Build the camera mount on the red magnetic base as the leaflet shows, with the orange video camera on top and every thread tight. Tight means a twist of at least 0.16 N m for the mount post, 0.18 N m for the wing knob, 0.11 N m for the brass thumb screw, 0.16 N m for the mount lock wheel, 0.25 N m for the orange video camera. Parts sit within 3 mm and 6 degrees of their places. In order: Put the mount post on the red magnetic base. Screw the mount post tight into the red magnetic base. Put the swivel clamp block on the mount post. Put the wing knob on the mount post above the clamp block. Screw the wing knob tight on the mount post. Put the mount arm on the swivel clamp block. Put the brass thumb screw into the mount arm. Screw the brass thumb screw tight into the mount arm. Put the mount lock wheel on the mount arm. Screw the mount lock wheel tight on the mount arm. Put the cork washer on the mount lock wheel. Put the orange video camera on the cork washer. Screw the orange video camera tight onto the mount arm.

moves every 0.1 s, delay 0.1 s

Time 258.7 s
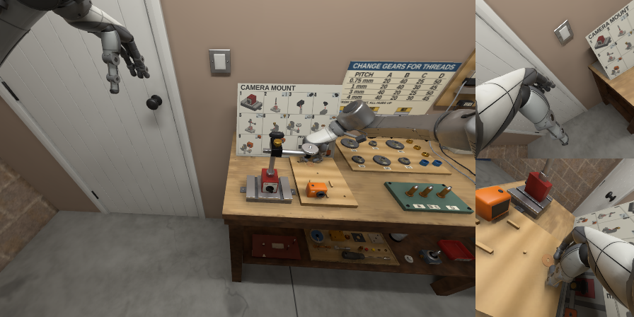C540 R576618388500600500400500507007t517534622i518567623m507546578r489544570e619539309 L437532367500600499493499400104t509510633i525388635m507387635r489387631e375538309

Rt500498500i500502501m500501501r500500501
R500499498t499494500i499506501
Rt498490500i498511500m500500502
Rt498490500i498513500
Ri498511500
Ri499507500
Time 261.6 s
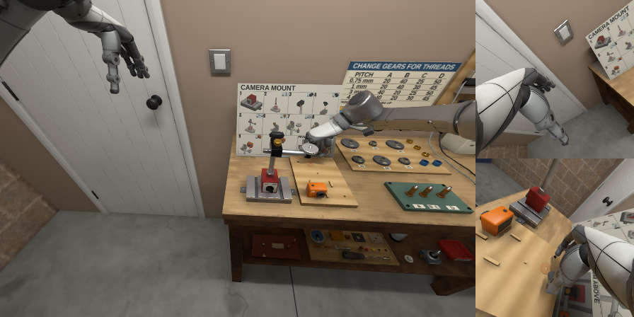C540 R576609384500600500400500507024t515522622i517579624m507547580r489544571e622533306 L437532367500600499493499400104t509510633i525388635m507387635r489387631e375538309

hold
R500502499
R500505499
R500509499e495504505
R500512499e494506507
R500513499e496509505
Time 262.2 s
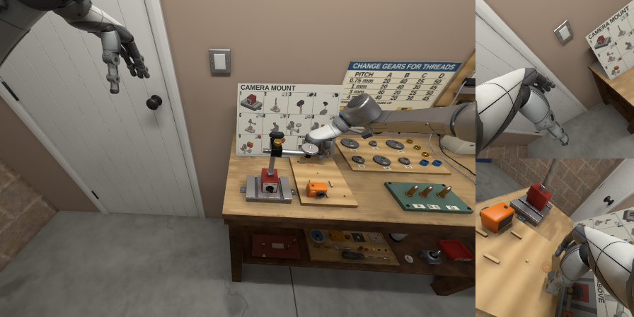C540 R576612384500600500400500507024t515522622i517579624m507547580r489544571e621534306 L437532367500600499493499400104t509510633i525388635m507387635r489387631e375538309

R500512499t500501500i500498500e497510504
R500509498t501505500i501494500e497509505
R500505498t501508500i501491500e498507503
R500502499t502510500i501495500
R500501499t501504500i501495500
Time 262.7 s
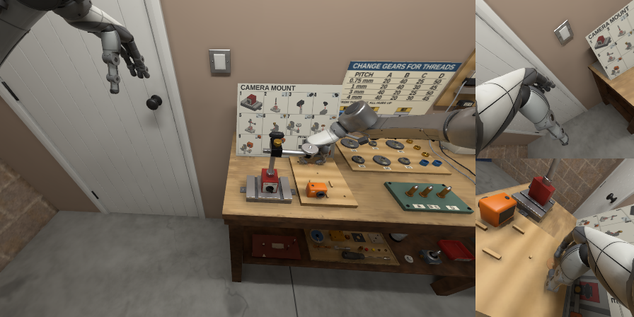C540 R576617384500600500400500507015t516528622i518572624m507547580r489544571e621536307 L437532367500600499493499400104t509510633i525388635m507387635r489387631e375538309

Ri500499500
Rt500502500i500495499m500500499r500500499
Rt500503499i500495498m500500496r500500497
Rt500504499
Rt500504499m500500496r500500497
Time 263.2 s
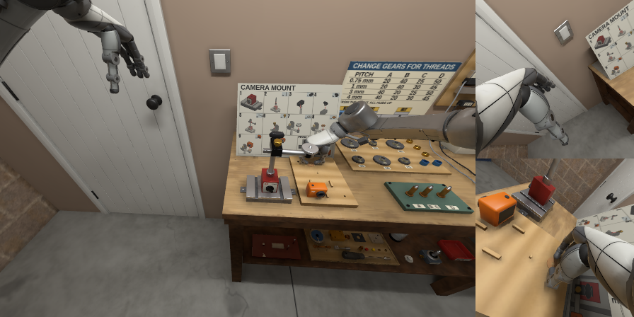C540 R576617384500600500400500507011t516531622i518569624m507547578r489544569e621537307 L437532367500600499493499400104t509510633i525388635m507387635r489387631e375538309

Rt500504499m500500497r500500497
Rt500504499m500500497r500500497
Rt500504499m500500497r500501497
hold
hold
hold
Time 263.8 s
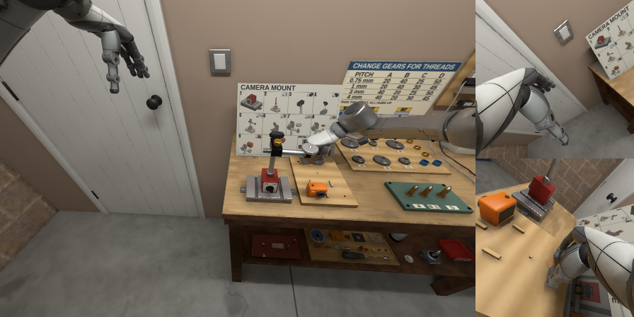C540 R576617384500600500400500507011t516531622i518569624m507547572r489545564e621537307 L437532367500600499493499400104t509510633i525388635m507387635r489387631e375538309

hold
R501500498
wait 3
R500496499t500503499i501496499
R500492499
R498487497i500497499m500500501
R496483493i500497499r500500501
R493477488t500502500m500500502
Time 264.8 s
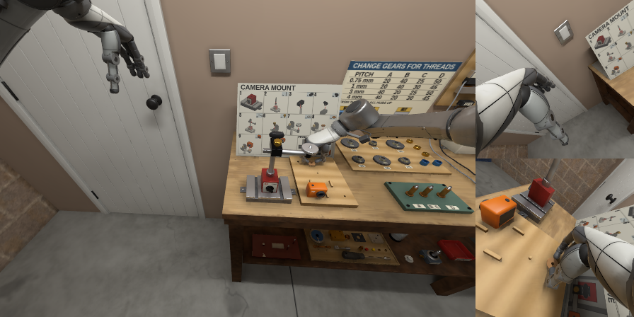C540 R576615383500600500400500507011t516531622i518569624m507547572r489545564e622535306 L437532367500600499493499400104t509510633i525388635m507387635r489387631e375538309

R490472483r500500502
R487464479
R485459475i500498499m500500501
R482454473t500503499
R481452472
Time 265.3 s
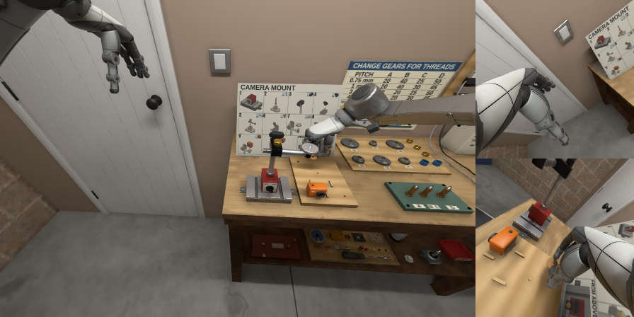C540 R570599375501600501400500507011t516531622i518569624m507547574r489545566e626523299 L437532367500600499493499400104t509510633i525388635m507387635r489387631e375538309

R481450473m500500501
R481449473e499471485
R481451473r500499501
R480455472
R481464472
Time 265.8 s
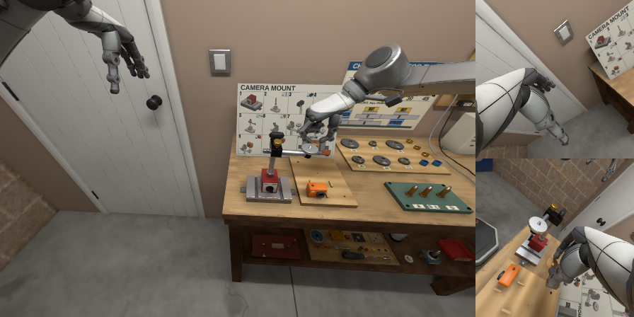C540 R560573361500600501400500507011t516531622i518569624m507547575r489544567e628507289 L437532367500600499493499400104t509510633i525388635m507387635r489387631e375538309

R482474472
R485486473
R487496475
R491502481
R495504488
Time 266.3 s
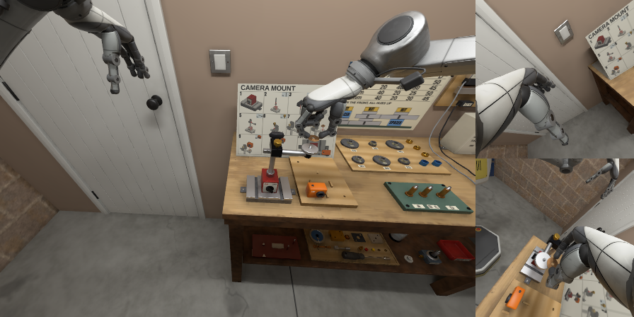C540 R551562347500600501400500507011t516531622i518569624m507547575r489544567e629501281 L437532367500600499493499400104t509510633i525388635m507387635r489387631e375538309

R498504494
hold
hold
hold
hold
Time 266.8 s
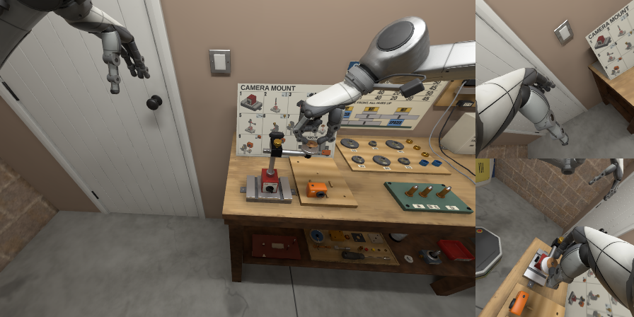C540 R549564344500600500400500507011t516531622i518569624m507547575r489544567e630501280 L437532367500600499493499400104t509510633i525388635m507387635r489387631e375538309

R499500499
R499501499499500500500
R500502498
R500502498
R500502499
R500502499
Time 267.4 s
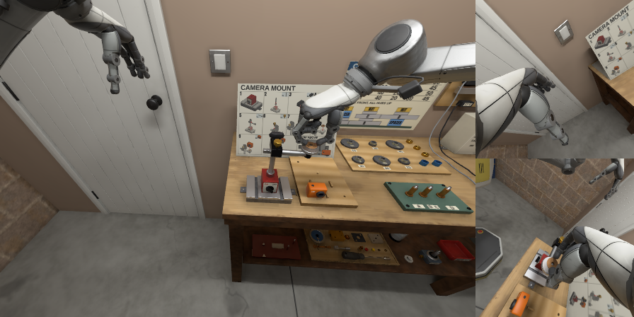C540 R549565344500600499400500507011t516531622i518569624m507547575r489544567e630501281 L437532367500600499493499400104t509510633i525388635m507387635r489387631e375538309

R500502499
R500502499
R500503499
hold
R500501498
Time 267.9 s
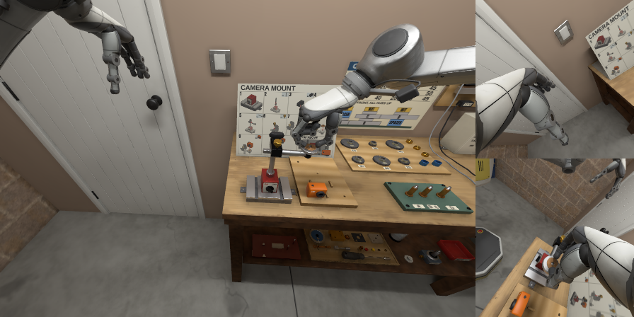C540 R549566344500600499400500507011t516531622i518569624m507547575r489544567e630502281 L437532367500600499493499400104t509510633i525388635m507387635r489387631e375538309

hold
hold
R501501499
hold
R500499499
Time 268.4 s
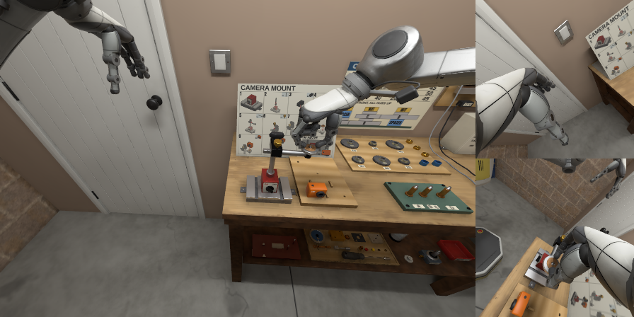C540 R549567344500600499400500507011t516531622i518569623m507547575r489544567e630502281 L437532367500600499493499400104t509510633i525388635m507387635r489387631e375538309

hold
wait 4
Rt500502500i500499500
R501499498501499500500t500501500
Rt500499500i500501500
R500499499
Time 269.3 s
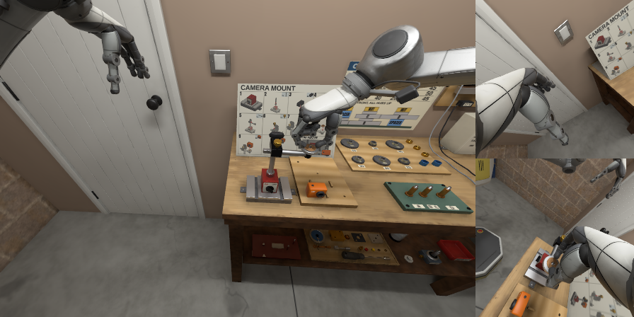C540 R549567344500600500400500507011t516531622i518569624m507547575r489544567e630502281 L437532367500600499493499400104t509510633i525388635m507387635r489387631e375538309

R500497499t500498500i500502500
R500495499t499496500i499504500m500500502r500500501
R500491499500501500500t499494500i499506500m500500503r500500503
R500488499t499496500i499505500m500500503
R500487499m500500502r500500502
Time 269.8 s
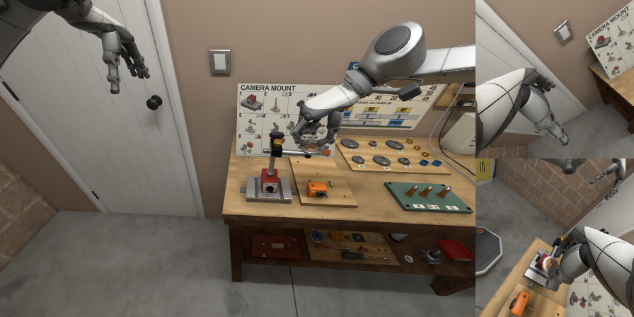C540 R549565344500600500400500507017t516527622i517574624m507547577r489544569e630501281 L437532367500600499493499400104t509510633i525388635m507387635r489387631e375538309

R500489499m500500502r500500501
R500494499r500500501
hold
hold
Rt500499501i500502502m500500501
Rt498494506i501510508m499501512
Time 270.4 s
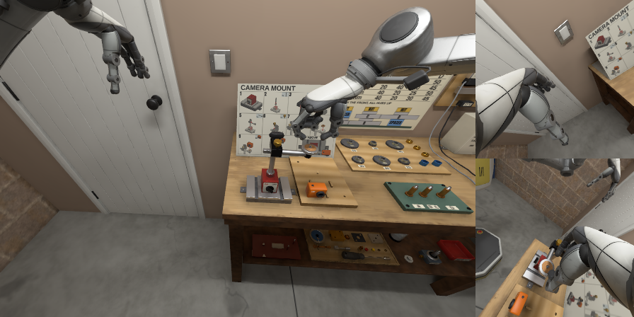C540 R549561344500600500400500507020t515525622i517576624m507547580r489544571e629500280 L437532367500600499493499400104t509510633i525388635m507387635r489387631e375538309

Rt496482512i503522512m498510534
Rt494471510i504529508m499540549
Rt495474504i507522502m500556540
Ri506511499m502546518
Rt499493498i504504499m501526502
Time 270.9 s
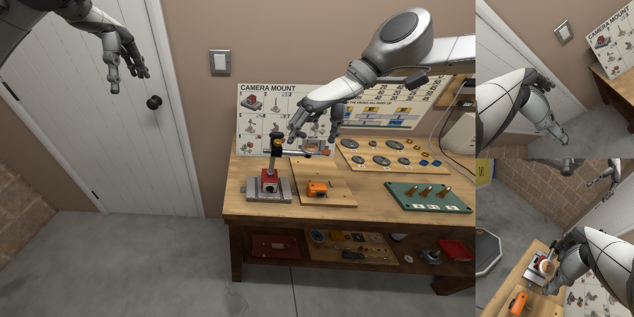C540 R549561344500600500400500507082t510497635i522608636m505583633r489544571e629500280 L437532367500600499493499400104t509510633i525388635m507387635r489387631e375538309

Rm501514500
Rm500508500
hold
R504498501t501506501i500494501m500494500
R510496507t501509501i500491501m500490500
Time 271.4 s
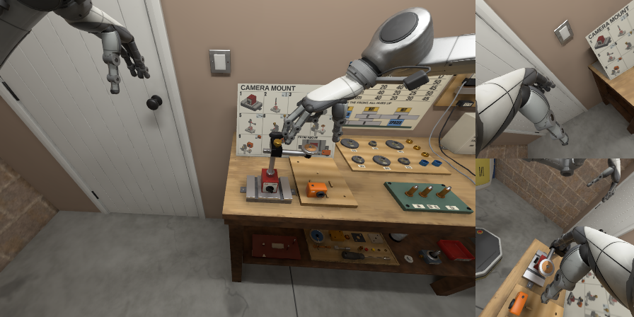C540 R549561344500600500400500507104t509490633i525612635m507613636r489544571e629500280 L437532367500600499493499400104t509510633i525388635m507387635r489387631e375538309

R519496513t502511501i500489501m500489500
R528497518t502510500i500490500m500490500
R535501519t500504500i500498500m500500499
R540507518t500501500i500501500m500499500r500500499
R536516512t500500499i500501500m500498500r500499500
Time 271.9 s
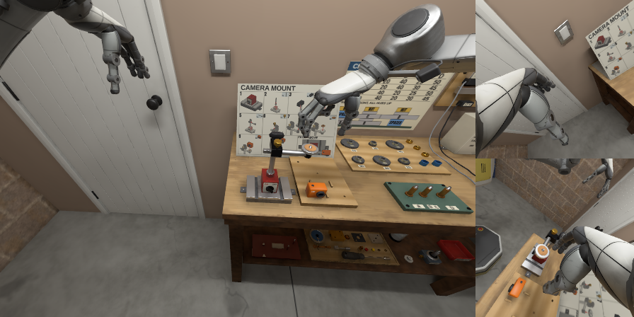C540 R561560352500600500400500507078t511504634i525598636m507599635r489544571e631503280 L437532367500600499493499400104t509510633i525388635m507387635r489387631e375538309

R528526504t501503499i500497499m500495500
R517536496t501504500m500495500r500500501e507513500
R506545490i500497500e507514500
R497549486500499500500t500504500m500499500e506515502
R491548485t500504500m500499500r500500498
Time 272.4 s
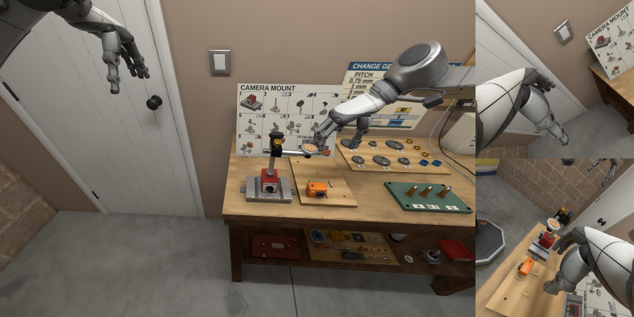C540 R573576353500600500400500507072t512507634i525597635m507595635r489543571e636510279 L437532367500600499493499400104t509510633i525388635m507387635r489387631e375538309

R489541486500499500500t500501500r500500499
R489533487501499500500t500499500i500498500r500500501
R490525490r500500501
R493518493
R496510496t500499500
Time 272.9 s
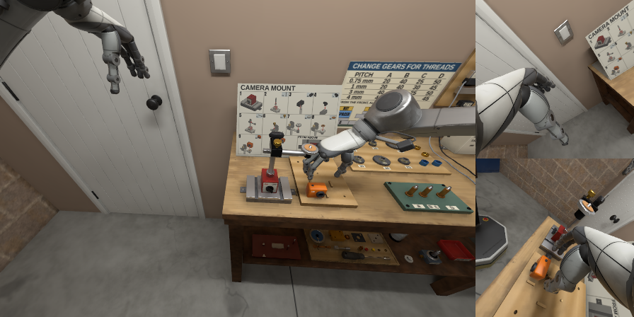C540 R568597347500600500400500505069t512509634i525594636m507594635r489543571e637517281 L437532367500600499493499400104t509510633i525388635m507387635r489387631e375538309

hold
R499500498
hold
hold
R500502499
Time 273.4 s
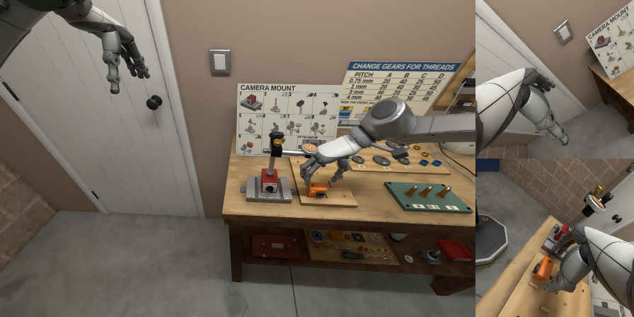C540 R567600346500600500400500505069t512508634i525594636m507594635r489543571e638518282 L437532367500600499493499400104t509510633i525388635m507387635r489387631e375538309

R500505499
R500509499
R500512499
R500513499
R500512499t500502500m500498500
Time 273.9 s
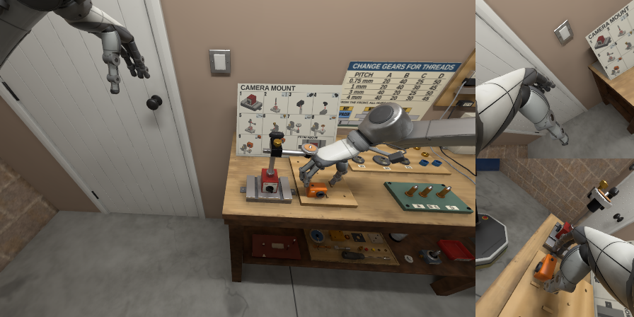C540 R567604346500600500400500505069t512508634i525594636m507594635r489543571e638520283 L437532367500600499493499400104t509510633i525388635m507387635r489387631e375538309

R499508499t501506500i500496500m500495500
R499505499i500492500m500492500
R500503499t501505500i500490500m500495500
Rt501504500i500496500m500495500
R500500499t501504500m500496500
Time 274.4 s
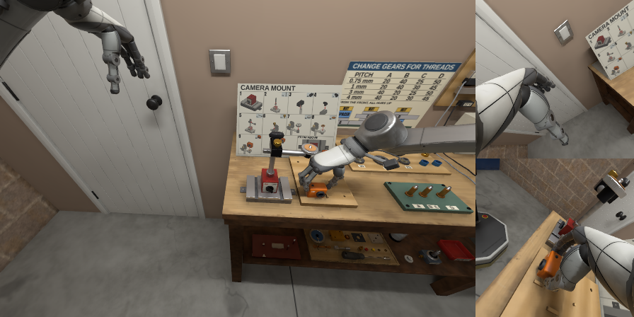C540 R567609346500600500400500505056t513514634i525586636m507587635r489543571e638522284 L437532367500600499493499400104t509510633i525388635m507387635r489387631e375538309

Rt500499500i500499500m500499500
Rt500511499i500493499m500495499r500500499
Rt501523496i499487498m500490497r500500497
Rt502530494i499485497m500486496r500500497
Rt502526495i499487498m500488497r500500497
Rt502524495i499487498r500500497
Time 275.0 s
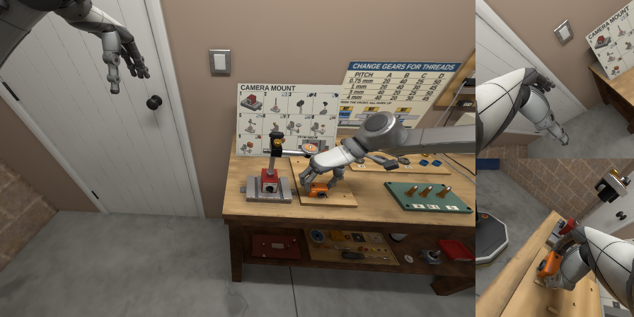C540 R567609346500600500400500505050t513517634i526583635m507584635r489543568e638522284 L437532367500600499493499400104t509510633i525388635m507387635r489387631e375538309

Rt501521497i499488499m499489498r500500497
R500498499500499500500t501519497i499489499m499490498r500500497
R501493499500497500500t501520497r500501497
R501487499500493500500t501521496r500501497
R502480500500485500500t501521496r500501497
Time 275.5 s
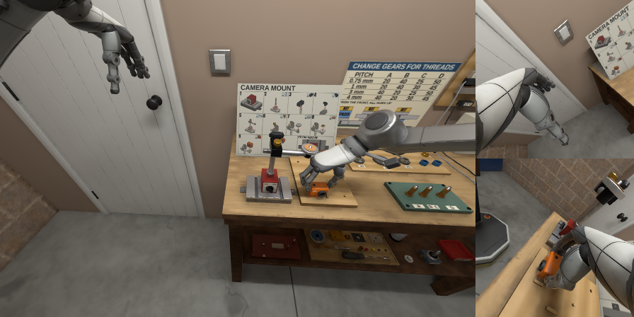C540 R567607346500600500400500502051t513517634i526583636m507584635r489544564e637522284 L437532367500600499493499400104t509510633i525388635m507387635r489387631e375538309

R503477501500477500500t501521496m500490498r500501498
R504474501500469500500t501521497e483493520
R504473501500461499500t501521497r500502499
R503472501500456499500t501521496
R503472501499453499500t501521496
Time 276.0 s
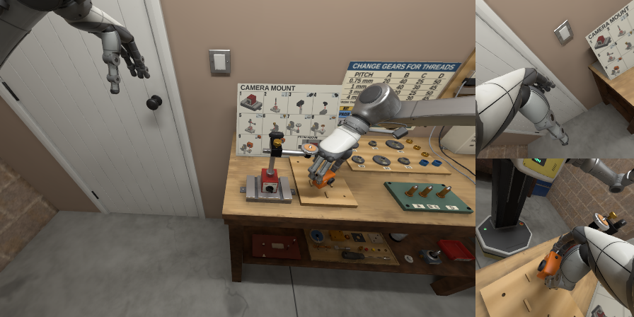C540 R569594347499600501414500450051t513517634i526583636m507584635r489546561e632519290 L437532367500600499493499400104t509510633i525388635m507387635r489387631e375538309

R503473501499451499500t501521496
R502475501499450498500t501521496
R501476500500450498500t501521496e465487525
R500475500500450498500t501521496e467484519
R499476500500449498500t501521496e467477513
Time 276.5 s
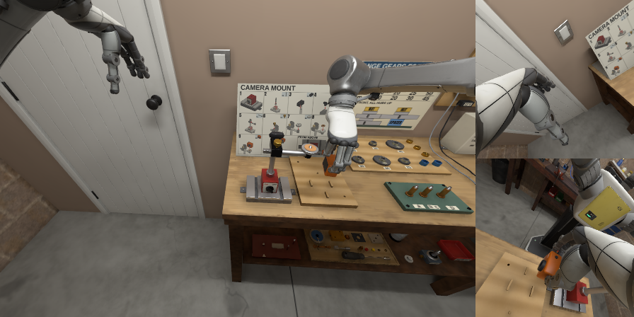C540 R571581347499600501486501401051t513517634i526583636m507584635r489547560e618515303 L437532367500600499493499400104t509510633i525388635m507387635r489387631e375538309

R499476500500449498500t501521496e465465506
R498476500500449499500t501521496e466458499
R497476500500449499500t501521496e473462493
R497476499500449498500t501521496e479465488
R497476499500450498500t501521496e486467483
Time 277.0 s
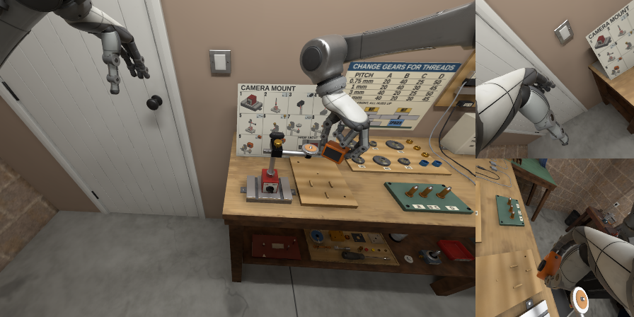C540 R570569347499600500572501431051t513517634i526583636m507584635r489547560e604497303 L437532367500600499493499400104t509510633i525388635m507387635r489387631e375538309

R495476498500450499500t501521496e495473480
R492477498501450500500t501521496e505481478
R489478497501450500500t501521496e511486478
R487480496501450499500t501521496e515489478
R483482495501452499500t501521496e517493479
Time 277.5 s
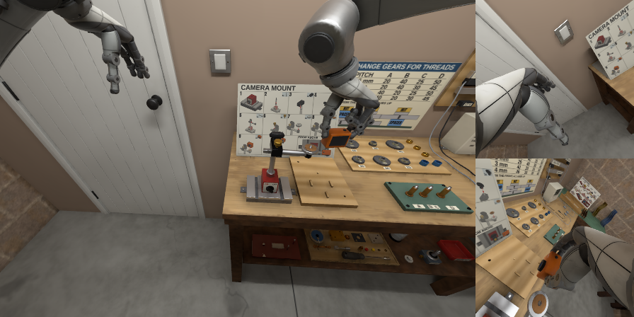C540 R566557347500600500599500516051t513517634i526583636m507584635r489547560e603484292 L437532367500600499493499400104t509510633i525388635m507387635r489387631e375538309

R479485494500454500500t501521496
R478490493500459500500t502521496
R479494492500466501500t502521496
R480498492500473501500t502521496
R483501493500479501500t502521496
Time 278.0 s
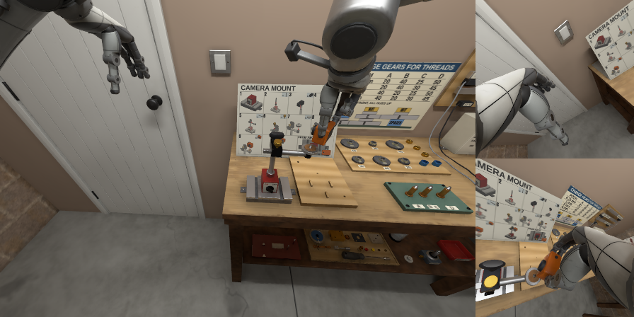C540 R555552345501600500561500579051t513517634i526583636m507584635r489547560e612483283 L437532367500600499493499400104t509510633i525388635m507387635r489387631e375538309

R488504495500485501500t502521496
R493506496500490501500t502521496
Rt502521496
Rt502521496
R500499498500500501500t502521496
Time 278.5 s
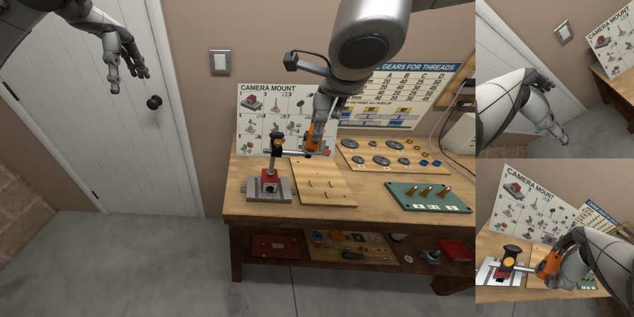C540 R550554344501600500544500590051t513517634i526583636m507584635r489547560e615485282 L437532367500600499493499400104t509510633i525388635m507387635r489387631e375538309

Rt502521496
Rt502521496
R500501500500501500500t502521496
R500503500500502500500t502521496
R500503499500502500500t502521496
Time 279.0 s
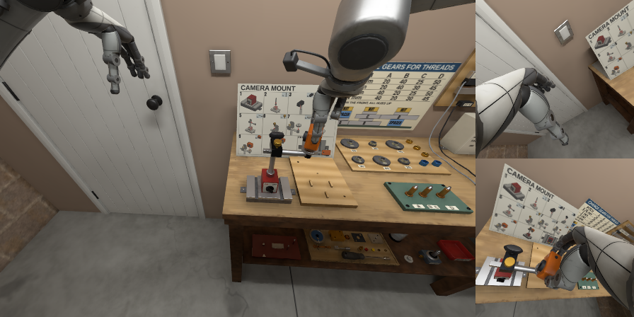C540 R550555344500600500544500590051t513517634i526583636m507584635r489547560e615485282 L437532367500600499493499400104t509510633i525388635m507387635r489387631e375538309

R500502499t502521496
R501501499t502521496
Rt502521496
R500500498t502521496
Rt502521496
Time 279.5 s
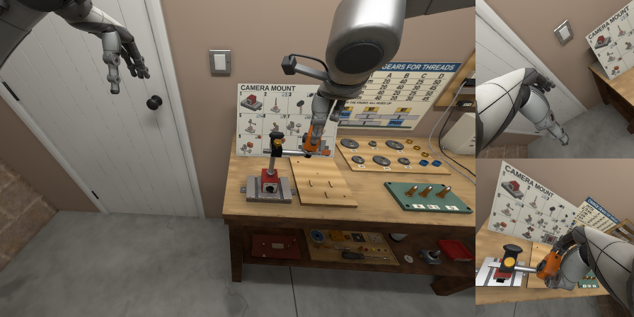C540 R550556344500600500545500589051t513517634i526583636m507584635r489547560e615485283 L437532367500600499493499400104t509510633i525388635m507387635r489387631e375538309

R500501499t502521496
R500499499t502521496
Rt502521496
Rt502521496
Rt502521496
Rt502521496
Rt502521496
R500499499500507500500t502521496
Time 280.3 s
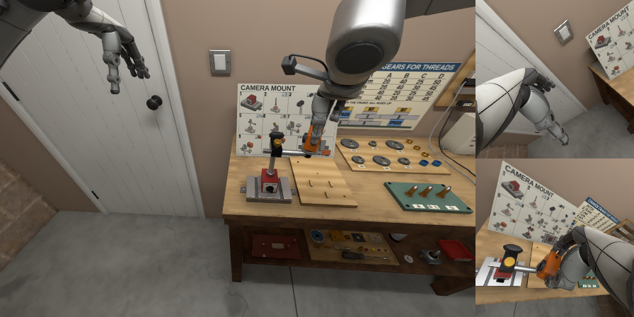C540 R550556344500600500545500589051t513517634i526584636m507584635r489547560e615485283 L437532367500600499493499400104t509510633i525388635m507387635r489387631e375538309

R500499499501521500500t502521496
R499499499500535500500t502521496
R499499499500547500500t502521496e458489524
R500500499500554500500t502521496
R500500499500556499500t502521496e457498525
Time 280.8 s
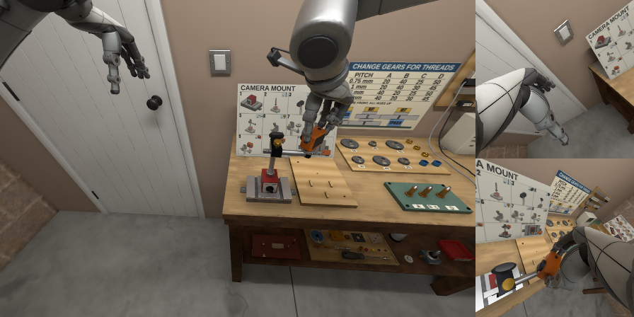C540 R550556343499600500586501550051t513517634i526584636m507584635r489547560e603482290 L437532367500600499493499400104t509510633i525388635m507387635r489387631e375538309

R500500499499557499500t502521497e457496518
R500499499500557499500t502520497
R500499499500556500500t502520497e478507518
R501500499500556500500t502520496
R501500499500556500500t502520496
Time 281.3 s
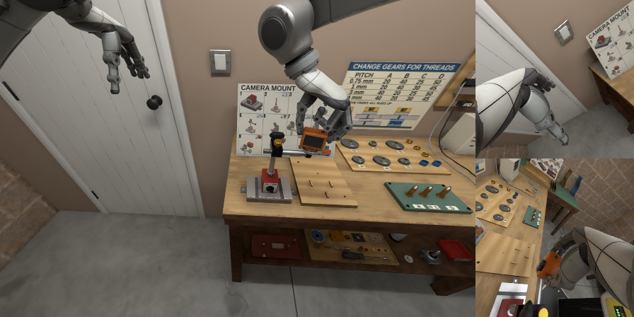C540 R550556343500600501587500451051t513517634i526584636m507584635r489547560e586481299 L437532367500600499493499400104t509510633i525388635m507387635r489387631e375538309

R501500499500557501500t502520496
R501500499500557501500t502520497
R501500499500556501500t502520497i498488498
R501500499500556501500t502520497
R501500499500557501500t502521497e540516491
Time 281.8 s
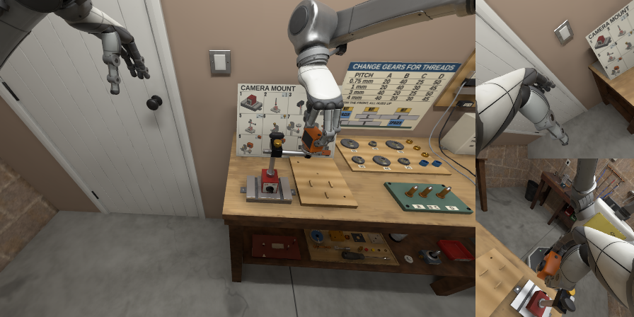C540 R549556343501600500502500400051t513517634i526583636m507584635r489547560e591487303 L437532367500600499493499400104t509510633i525388635m507387635r489387631e375538309

R501500499500557501500t502521496i499489498e549520486
R502499499500557502500t502521496e549517479
R501499499501557502500t502521496e546511471
R501499498501557501500t502521496
R501499498501557501500t502522496e537503463
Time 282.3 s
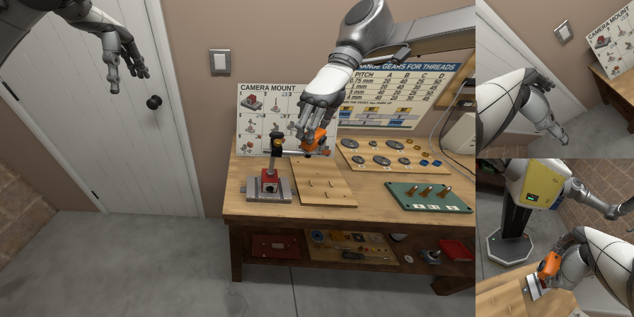C540 R549556343501600499414501448051t513516634i526583635m507584635r489547560e614493292 L437532367500600499493499400104t509510633i525388635m507387635r489387631e375538309

R501499498501557501500t502522496e533502462
R501499499501557501500t502521496e526500463
R501498499501556500500t502522496e515492466
R500497499502551500500t502522496
R500496498502542500500t502522496
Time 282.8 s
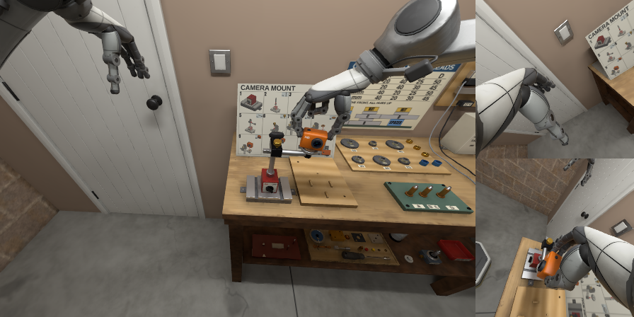C540 R549556344500600498412501547051t513517634i526583635m507584635r489547560e628492272 L437532367500600499493499400104t509510633i525388635m507387635r489387631e375538309

R500495498501529500500t502522496
Rt502521497
Rt502521497
R502499499501500500500t502521497
Rt502521496
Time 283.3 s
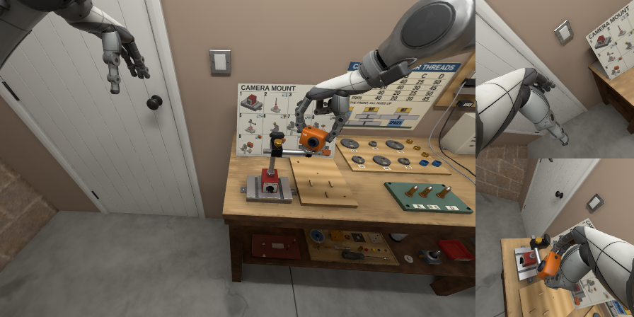C540 R549555344500600499433500574051t513517634i526583635m507584635r489547560e624482265 L437532367500600499493499400104t509510633i525388635m507387635r489387631e375538309

Rt502521496
Rt502521496
Rt502521496
R500499499t501511499i499495500m500495499
R500500499t500501500i500501500m500500501
R500501500500499500500t500499500m500501500
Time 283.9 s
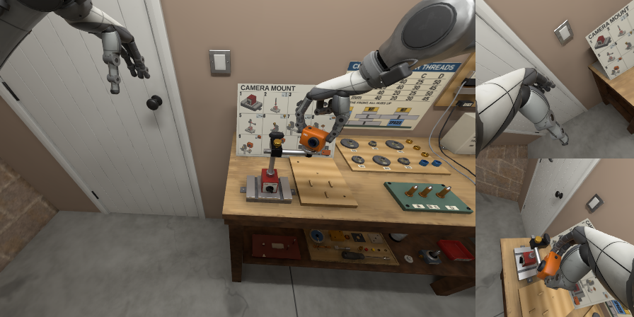C540 R550555344500600500433500574051t513517634i526583636m507584635r489547560e624482264 L437532367500600499493499400104t509510633i525388635m507387635r489387631e375538309

R500502500
R501502500500499499500t500499500i500501500m500501499
hold
R500499499500492500500t499496500i500505500m500505500
R500499498500480500500t499493500i500508500m500508500r500498505
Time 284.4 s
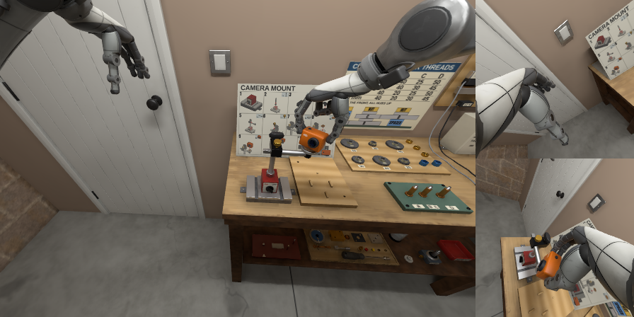C540 R550557345500600500432500573056t513514634i526585636m507586635r489547560e624483265 L437532367500600499493499400104t509510633i525388635m507387635r489387631e375538309

R502500499500466500500r500497507
R502500500500452500500t500497500r500497507
R501500500499443501500r500499506e497529541
R500500500499440501500t500501500
R499499499499440501500
